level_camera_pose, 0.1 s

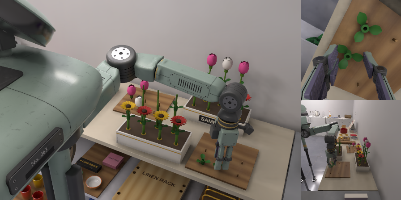R 261 748 791, 0 100 0, -6 0 100, 44. Base. Camera 799, 2 55 83, 100 -4 0
R565687448500600500494500600044 B500500500

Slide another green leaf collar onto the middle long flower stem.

R565677448500600500494500600040
